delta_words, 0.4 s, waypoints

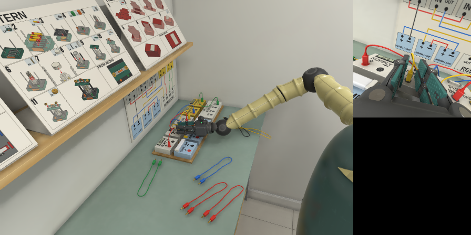R -23 746 1158, -97 10 23, 24 0 97, 25. Base. Camera 1647, -3 51 86, 100 6 0

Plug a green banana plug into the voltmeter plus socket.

R right 2 up 1 tipright 1 close 2
